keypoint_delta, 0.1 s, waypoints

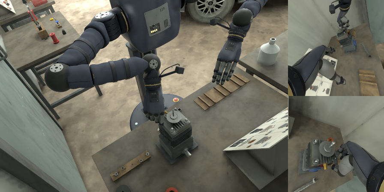R -44 691 492, 0 100 0, -3 0 -100, 2, tips 18 34 106, 19 58 108, 6 44 67, -10 40 59, -21 40 54. L 215 647 667, -14 98 -13, 50 18 85, 96, tips 15 14 122, 21 -109 123, 4 -109 124, -13 -109 121, -28 -107 100. Base. Camera 894, -12 74 66, 99 16 0

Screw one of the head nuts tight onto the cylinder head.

R500501500499499496499499505t500502499i500498499m500501499r500501498l500500500 L500500500501500501501501501t500500500i500500500r500500500l500499500 B500500500
